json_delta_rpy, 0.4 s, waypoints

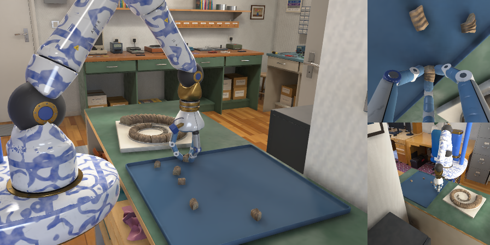R 473 125 21, -1 0 -100, -13 99 0, 20, tips 0 -18 146, 17 10 147, -15 8 146. Base. Camera 78 -716 441, 39 86 -32, 91 -41 2

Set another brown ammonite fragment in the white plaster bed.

{"arm": {"position": {"x": 0.1, "y": 3.8, "z": 35.0}, "rotation": {"roll": -0.2, "pitch": 0.0, "yaw": -2.4}, "grip": 0.04, "thumb": {"thumb_x": 0.0, "thumb_y": 5.1, "thumb_z": -2.0}, "index": {"index_x": -8.5, "index_y": -5.6, "index_z": -4.2}, "middle": {"middle_x": 4.9, "middle_y": -1.2, "middle_z": -2.0}}, "base": {"forward": 0.1, "left": 0.1, "turn_left": 0.0}}
